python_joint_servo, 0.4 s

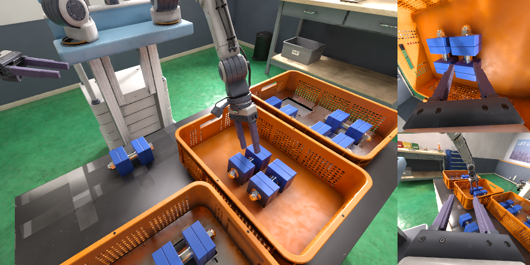R joints 66 38 128 52 86 9, 535 -285 337, 48 85 -22, 88 -48 4, 46. L joints -10 67 73 -18 14 116, 907 97 102, 44 0 -90, -90 0 -44, 46. Torso joints 730. Camera 1148 -256 551, -60 41 -69, 58 81 -3
right.servo_j([1.146, 0.672, 2.229, 0.907, 1.495, 0.155])
right.gripper.move(0.046)
left.servo_j([-0.168, 1.174, 1.283, -0.309, 0.251, 2.021])
left.gripper.move(0.046)
torso.move(0.730)

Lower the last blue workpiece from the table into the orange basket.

right.servo_j([0.962, 0.632, 2.130, 0.767, 1.369, 0.467])
left.servo_j([-0.014, 0.968, 1.518, -0.221, 0.176, 1.778])
